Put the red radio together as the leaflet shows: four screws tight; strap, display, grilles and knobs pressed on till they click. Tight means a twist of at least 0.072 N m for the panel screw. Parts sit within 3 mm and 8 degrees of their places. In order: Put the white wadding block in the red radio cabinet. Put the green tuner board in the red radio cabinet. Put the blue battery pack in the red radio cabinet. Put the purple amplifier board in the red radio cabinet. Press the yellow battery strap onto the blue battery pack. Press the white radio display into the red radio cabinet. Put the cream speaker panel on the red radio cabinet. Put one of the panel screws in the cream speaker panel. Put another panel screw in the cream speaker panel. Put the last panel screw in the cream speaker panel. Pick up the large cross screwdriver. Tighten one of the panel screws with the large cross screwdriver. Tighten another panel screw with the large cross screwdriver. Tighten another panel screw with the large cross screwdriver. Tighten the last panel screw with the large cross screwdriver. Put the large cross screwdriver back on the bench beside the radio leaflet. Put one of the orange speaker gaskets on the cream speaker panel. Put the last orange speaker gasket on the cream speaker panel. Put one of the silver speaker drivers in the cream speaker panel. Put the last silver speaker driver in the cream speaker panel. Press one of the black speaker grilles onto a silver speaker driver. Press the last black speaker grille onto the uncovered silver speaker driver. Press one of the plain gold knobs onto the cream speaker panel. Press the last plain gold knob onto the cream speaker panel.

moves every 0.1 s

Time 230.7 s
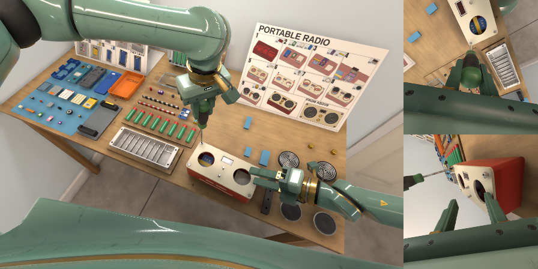C558 R538637299419543541538590480049e630568245 L501603332498600500405499469029e432536324

L502503500500554498500
L502503500500553498500
L502503500500553498500
L503503500500553498500
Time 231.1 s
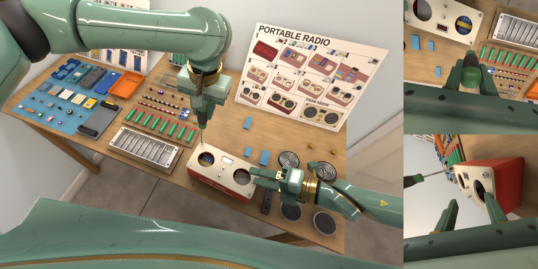C558 R538637299419543541538590480049e630568245 L502603332498600500412498547029e431542324

L503503500500553498500
L502502499500550498500
L502497499500531498500
L501493500500507498500
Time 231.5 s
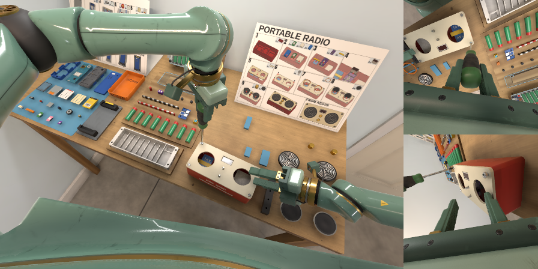C558 R538637298419543541538590480049e630568245 L502602331499600501450499587029e431547323

L501493500500480498500
L500497500500458499500
L500499500500449500500
L500499500500448500500
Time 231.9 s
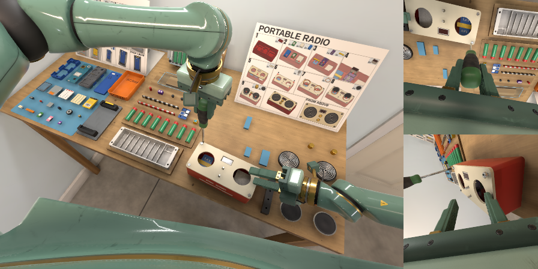C558 R538637299419543541538590480049e630568245 L502601331500600501409500541029e431542323

L500499500500448500500
L500500500499448500500
L500500500499448499500
L499500500500448500500
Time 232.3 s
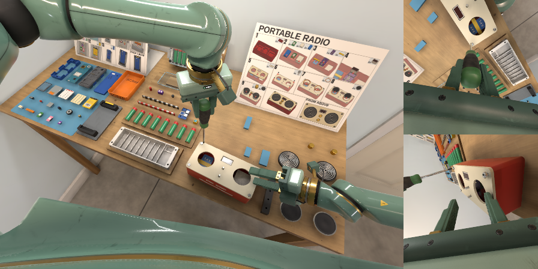C558 R538637299419543541538590480049e630568245 L502601331501600500407501464029e431535324

L499499500500448500500
L500499500500447500500
L500500499500447500500
L499500499500448500500
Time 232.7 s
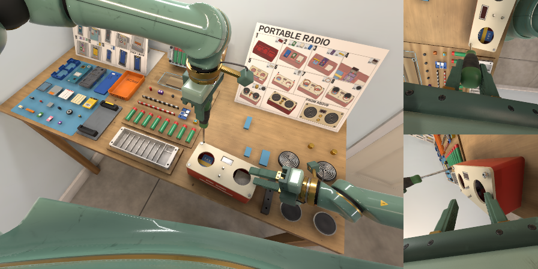C558 R538637299419543541538590480049e630568245 L502601331500600501462501408029e433529323

L499499500500448500500
L500499500500447500500
L500500500500447500500
L499500500500447499500
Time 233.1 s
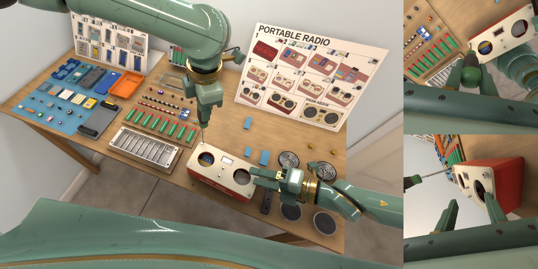C558 R538637299419543541538590480049e630568245 L502601331500600501540501408029e435522323

L499499500500448499500
L499499500499448500500e509481496
L500500500499448500500
L500500500500448500500
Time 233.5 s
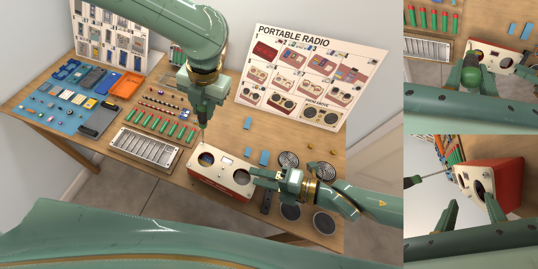C558 R538637299419543541538590480049e629569245 L502602331500600500594500465029e439515321

L499500500501448500500
L499499500501448500500
L500499499500447500500e505489496
L500499499500451500500
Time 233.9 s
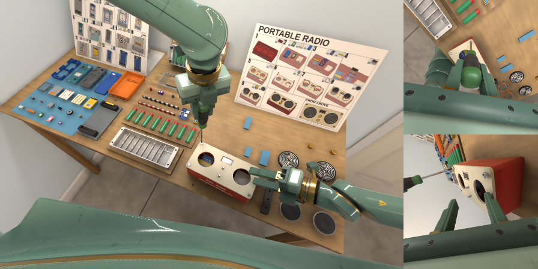C558 R538637299419543541538590480049e629569245 L502602331500600500590500543029e442508319

L500500500500470500500
hold
L500499501500499500500
hold
hold
